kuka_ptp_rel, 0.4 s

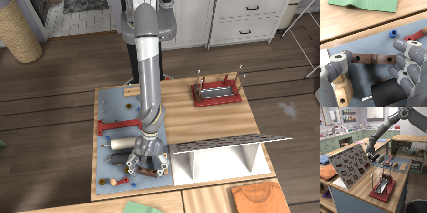R joints -4 50 -6 83 -22 24 119, 822 -56 67, 45 -18 -88, -36 -93 0, 80, tips 0 -52 176, 30 43 178, 0 51 178, -30 44 178. Torso joints 805. Base. Camera 1158 -5 1055, -54 4 -84, 13 99 -4

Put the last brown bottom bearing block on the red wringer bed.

PTP_REL {A1 3.57, A2 -6.29, A3 2.32, A4 2.92, A5 0.18, A6 3.53, A7 -6.29}
GRIP(65.0)
SET_thumb({thumb_x 0.0, thumb_y -1.1, thumb_z 0.1})
SET_index({index_x 0.0, index_y 0.9, index_z 0.0})
SET_middle({middle_x 0.0, middle_y 1.5, middle_z -0.4})
SET_ring({ring_x 0.0, ring_y 1.0, ring_z 0.0})
